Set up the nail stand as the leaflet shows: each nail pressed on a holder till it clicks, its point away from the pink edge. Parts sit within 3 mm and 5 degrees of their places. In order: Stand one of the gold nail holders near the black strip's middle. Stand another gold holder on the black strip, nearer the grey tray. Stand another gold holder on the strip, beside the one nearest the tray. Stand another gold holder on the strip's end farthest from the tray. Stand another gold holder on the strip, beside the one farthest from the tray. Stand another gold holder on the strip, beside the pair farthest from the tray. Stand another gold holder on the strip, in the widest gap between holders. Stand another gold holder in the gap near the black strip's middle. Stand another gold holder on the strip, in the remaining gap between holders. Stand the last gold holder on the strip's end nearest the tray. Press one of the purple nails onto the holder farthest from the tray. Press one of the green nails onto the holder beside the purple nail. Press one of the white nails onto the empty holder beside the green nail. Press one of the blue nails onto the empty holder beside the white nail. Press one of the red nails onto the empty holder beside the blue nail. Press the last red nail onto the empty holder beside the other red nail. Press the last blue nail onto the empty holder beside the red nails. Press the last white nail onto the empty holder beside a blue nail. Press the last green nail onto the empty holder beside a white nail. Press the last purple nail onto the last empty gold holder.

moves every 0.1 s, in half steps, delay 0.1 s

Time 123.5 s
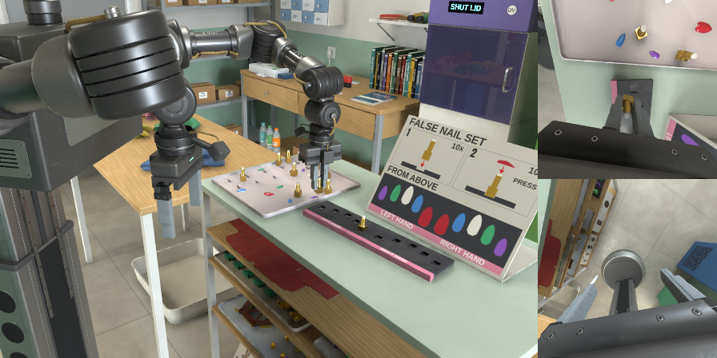C524 R464598439500600500478500402110e467519380 L538637555499600500589501546017e498541597

L588534460500474498500
L563542473500478498500
L535536487502482496500
L516528497502488498500
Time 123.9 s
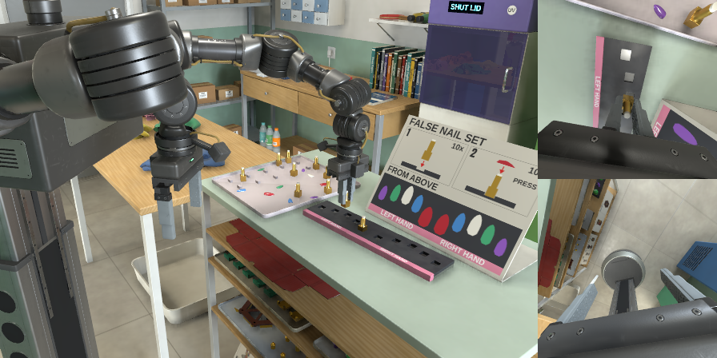C524 R464598439500600500478500402110e467520380 L554644547499600500579501561017e506547576

L504516502500494498500
hold
hold
hold
